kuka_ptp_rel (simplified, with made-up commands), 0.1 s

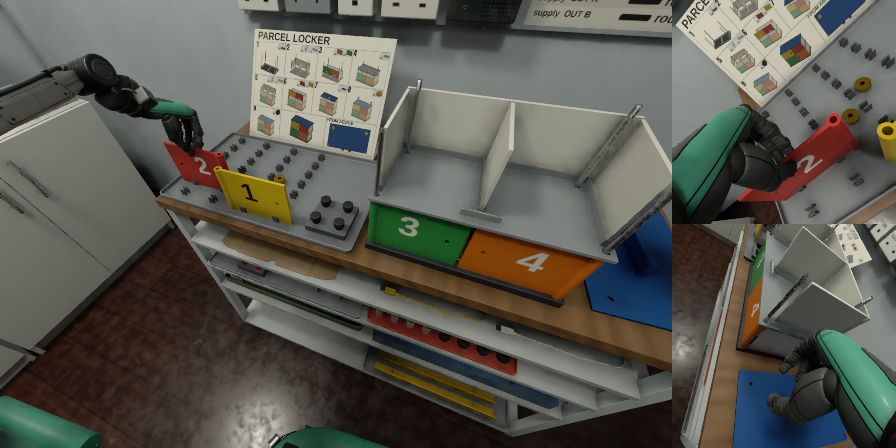R joints 52 89 -35 97 120 -76 -54, 448 -399 201, 0 0 -100, 50 87 0, 16, tips 15 25 125, 15 69 125, 6 43 74, -10 40 66, -21 39 59. L joints 90 69 -83 62 103 -54 -26, 603 510 121, 0 0 -100, -97 25 0, 1, tips 15 -37 124, 21 -54 125, 4 -53 124, -12 -50 122, -28 -51 109. Torso joints 228. Base. Head 15 40. Camera 143 23 477, 64 20 -74, 26 -96 -4

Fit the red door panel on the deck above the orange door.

R: GRIP(16.3)
L: PTP_REL {A1 0.25, A2 0.02, A3 0.25, A4 -0.08, A5 0.17, A6 -0.62, A7 -0.57}
L: GRIP(0.0)
